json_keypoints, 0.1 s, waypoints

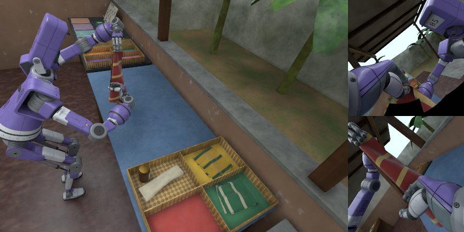R 460 33 241, -74 67 0, 67 74 0, 28, tips 15 25 125, 21 68 126, 4 68 125, -12 69 122. L 532 84 472, -14 -54 -83, 21 80 -56, 0, tips 15 -43 122, 21 -57 125, 4 -55 124, -13 -51 122. Base. Camera 279 -1167 1025, 39 64 -66, 89 -44 11
{"right": {"points": [549.7, -46.7, 240.4, 444.5, 15.7, 240.6, 476.4, 51.2, 240.5], "thumb": [14.9, 25.3, 124.6], "index": [20.9, 68.0, 125.6], "middle": [3.9, 68.1, 125.3], "ring": [-12.5, 68.6, 121.9]}, "left": {"points": [548.7, 148.6, 571.5, 533.8, 91.8, 466.4, 529.5, 75.8, 477.5], "thumb": [15.3, -43.3, 122.4], "index": [20.6, -56.7, 125.4], "middle": [4.4, -54.6, 124.1], "ring": [-12.6, -51.1, 121.6]}, "base": [0.0, 0.0, 0.000]}

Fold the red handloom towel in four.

{"right": {"points": [560.9, -46.6, 240.4, 455.9, 16.0, 240.6, 487.4, 51.1, 240.5], "thumb": [15.0, 24.9, 124.8], "index": [20.9, 68.3, 125.0], "middle": [3.9, 68.6, 124.7], "ring": [-12.5, 68.7, 121.4]}, "left": {"points": [548.4, 148.4, 572.4, 533.6, 91.3, 467.4, 529.4, 75.3, 478.6], "thumb": [16.3, -52.7, 118.4], "index": [20.3, -47.2, 122.1], "middle": [3.8, -52.1, 123.0]}, "base": [0.1, 0.1, 0.000]}
